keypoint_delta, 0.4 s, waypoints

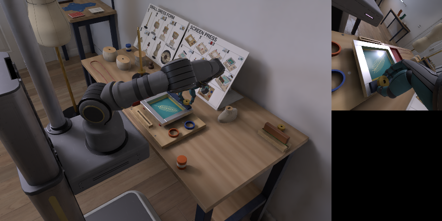R 92 681 880, 1 100 -1, -90 1 43, 25, tips 13 21 104, 18 58 105, 3 57 105. Base. Camera 762, 0 64 77, 100 0 0

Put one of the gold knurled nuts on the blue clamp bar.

R501500498456501491536500512t501516496i499489497m500494498 B500500500
